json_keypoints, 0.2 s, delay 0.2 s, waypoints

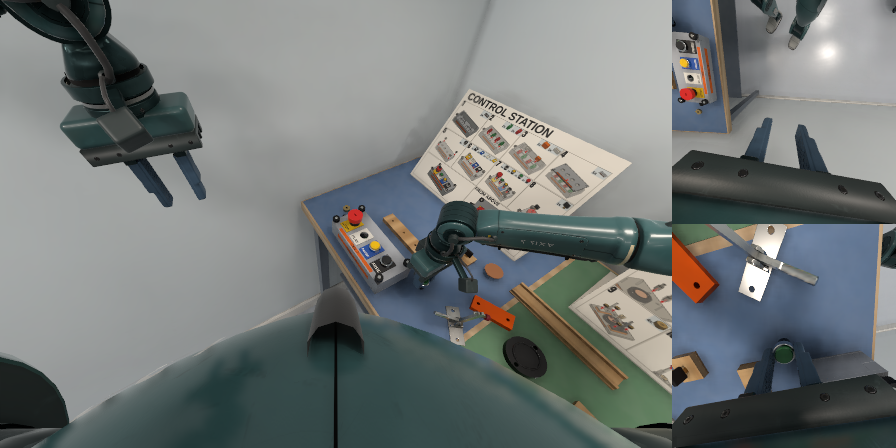R 383 -211 895, 0 0 -100, -49 87 0, 28. L 362 216 1194, -1 0 -100, -34 94 0, 33. Base. Head 0 50. Camera 106 0 1431, 64 0 -77, 0 -100 0
{"right": {"points": [382.8, -210.6, 1015.2, 394.8, -231.7, 895.2, 371.1, -189.5, 895.2]}, "left": {"points": [362.7, 215.4, 1313.9, 353.0, 240.9, 1194.0, 371.3, 190.6, 1193.7]}, "base": [0.0, 0.0, 0.000], "head": [-0.001, 0.874]}

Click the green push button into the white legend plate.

{"right": {"points": [381.2, -210.8, 1027.7, 386.3, -219.4, 907.7, 376.6, -202.0, 907.7]}, "left": {"points": [362.6, 216.1, 1314.1, 352.7, 240.9, 1194.1, 371.7, 190.9, 1194.1]}, "head": [-0.003, 0.872]}
